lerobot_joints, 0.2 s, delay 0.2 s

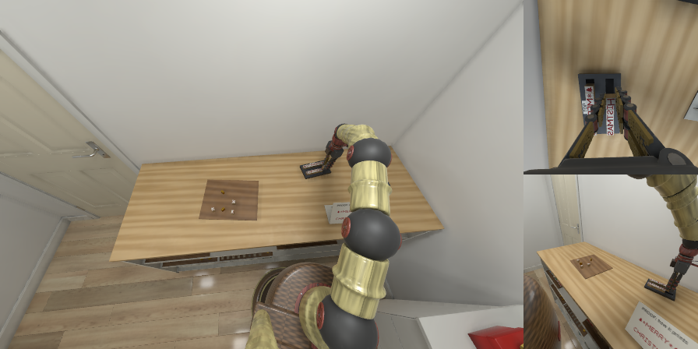R joints 1 55 21 51 0 53 -123, 796 -7 924, -2 1 -100, -85 -53 1, 19. Torso joints 355. Base. Camera 51 209 1834, 53 15 -84, 26 -96 0
{"j1.pos": 0.7, "j2.pos": 54.9, "j3.pos": 21.4, "j4.pos": 51.4, "j5.pos": 0.4, "j6.pos": 52.8, "j7.pos": -123.0, "grip.pos": 15, "t1.pos": 355.0, "forward.pos": 0.0, "left.pos": 0.0, "turn_left.pos": 0.0}

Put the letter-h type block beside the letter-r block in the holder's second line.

{"j1.pos": 1.3, "j2.pos": 56.7, "j3.pos": 21.3, "j4.pos": 50.0, "j5.pos": 0.0, "j6.pos": 51.7, "j7.pos": -122.6, "grip.pos": 10, "t1.pos": 355.0, "forward.pos": 0.0, "left.pos": 0.2, "turn_left.pos": 0.0}
